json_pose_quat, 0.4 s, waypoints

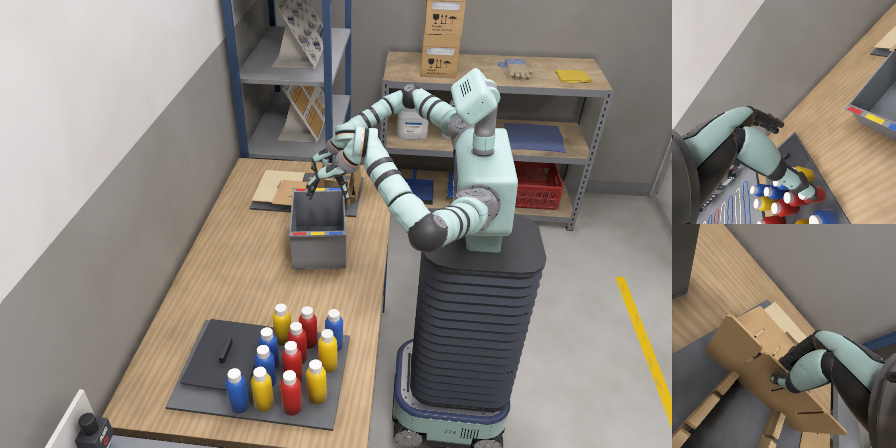R 575 -330 110, 0 1 -100, 100 0 0, 0, tips 13 34 104, 17 44 105, 3 45 105. L 450 272 423, 0 0 -100, -100 0 0, 81, tips 13 10 103, 18 -89 104, 3 -90 105. Base. Camera 246 1574 1307, 11 -79 -60, -99 -13 -1
{"right": {"position": [0.575, -0.330, 0.110], "rotation": [0.003, -0.709, -0.706, -0.001], "gripper": 0.000, "thumb": [0.013, 0.034, 0.104], "index": [0.017, 0.044, 0.105], "middle": [0.003, 0.045, 0.105]}, "left": {"position": [0.450, 0.272, 0.423], "rotation": [0.001, 0.707, -0.707, 0.001], "gripper": 0.081, "thumb": [0.013, 0.010, 0.103], "index": [0.018, -0.089, 0.104], "middle": [0.003, -0.090, 0.105]}, "base": [0.000, 0.000, 0.000]}

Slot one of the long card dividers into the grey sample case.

{"right": {"position": [0.574, -0.318, 0.260], "thumb": [0.015, 0.046, 0.099], "index": [0.017, 0.037, 0.102], "middle": [0.003, 0.042, 0.103]}, "left": {"rotation": [0.000, 0.707, -0.707, 0.002]}}
